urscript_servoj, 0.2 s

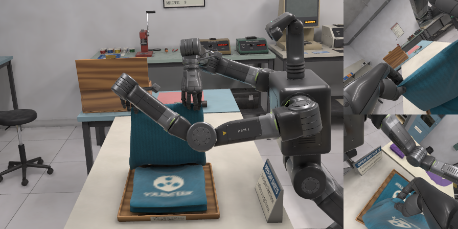R joints 108 26 -73 100 113 -87 -14, 374 -20 320, 2 -24 -97, -7 97 -24, 3, tips 16 32 125, 21 50 126, 8 50 126, -13 49 122, -28 49 109. L joints 81 5 -23 51 84 -89 -50, 604 -6 319, 4 -43 -90, -6 90 -43, 3, tips 16 -37 125, 20 -56 127, 3 -55 126, -13 -47 122, -28 -49 109. Torso joints 267. Base. Camera 335 1545 783, 8 -95 -30, -100 -7 -4
servoj([1.8863, 0.4472, -1.2766, 1.7474, 1.9802, -1.5246, -0.2387]) # right
rq_move(247) # right
set_thumb([0.016, 0.032, 0.125]) # right
set_index([0.021, 0.050, 0.126]) # right
set_middle([0.008, 0.050, 0.126]) # right
set_ring([-0.013, 0.049, 0.122]) # right
set_little([-0.028, 0.049, 0.109]) # right
servoj([1.4216, 0.0825, -0.3976, 0.8908, 1.4677, -1.5550, -0.8811]) # left
rq_move(248) # left
set_thumb([0.016, -0.037, 0.125]) # left
set_index([0.020, -0.056, 0.127]) # left
set_middle([0.003, -0.055, 0.126]) # left
set_ring([-0.013, -0.047, 0.122]) # left
set_little([-0.028, -0.049, 0.109]) # left
set_torso([0.267])
set_base([0.000, 0.000, 0.0000])

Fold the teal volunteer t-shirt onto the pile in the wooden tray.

servoj([1.8862, 0.4434, -1.2783, 1.7466, 1.9777, -1.5232, -0.2368]) # right
rq_move(255) # right
set_thumb([0.020, 0.071, 0.107]) # right
set_index([0.019, 0.030, 0.116]) # right
set_middle([0.005, 0.037, 0.119]) # right
set_ring([-0.013, 0.047, 0.121]) # right
servoj([1.4180, 0.0859, -0.3964, 0.8955, 1.4686, -1.5563, -0.8807]) # left
rq_move(255) # left
set_thumb([0.020, -0.073, 0.107]) # left
set_index([0.019, -0.033, 0.116]) # left
set_middle([0.005, -0.043, 0.120]) # left
set_ring([-0.013, -0.048, 0.122]) # left
